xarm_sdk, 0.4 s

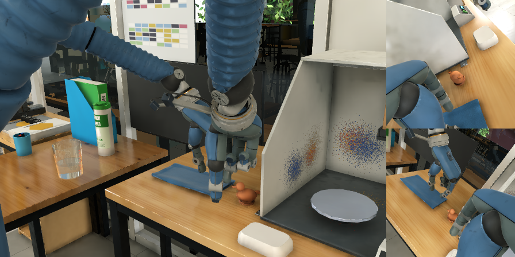R 589 -294 175, -4 10 -99, 93 37 1, 42, tips 26 28 198, 27 121 200, 11 70 120, -19 65 106. L 823 -70 69, 6 5 -100, -25 97 3, 20, tips 27 -43 198, 28 -107 200, 11 -70 119, -19 -65 107. Camera -74 -804 585, 71 64 -31, 66 -75 -3
right.set_servo_cartesian([588.9, -294.0, 175.4, 179.7, -6.3, 112.1])
right.set_gripper_position(233)
right.move_thumb(26.5, 27.8, 198.3)
right.move_index(26.5, 121.2, 200.2)
right.move_middle(10.9, 70.3, 119.8)
right.move_ring(-18.5, 64.7, 106.1)
left.set_servo_cartesian([822.8, -69.8, 69.2, 178.0, 4.1, -165.6])
left.set_gripper_position(112)
left.move_thumb(26.6, -42.6, 197.9)
left.move_index(27.8, -107.3, 199.8)
left.move_middle(11.1, -70.2, 119.2)
left.move_ring(-18.5, -65.0, 106.8)

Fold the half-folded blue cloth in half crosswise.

right.set_servo_cartesian([588.3, -294.4, 175.3, 180.2, -6.1, 112.0])
right.move_thumb(26.6, 27.6, 198.3)
right.move_index(26.3, 121.3, 200.1)
right.move_middle(10.9, 69.7, 119.5)
right.move_ring(-18.6, 64.6, 105.8)
left.set_servo_cartesian([824.8, -88.0, 28.9, 177.2, 6.0, -173.2])
left.set_gripper_position(103)
left.move_thumb(26.7, -45.0, 197.9)
left.move_index(27.7, -105.4, 199.8)
left.move_middle(10.8, -70.3, 119.2)
left.move_ring(-18.5, -65.0, 106.9)
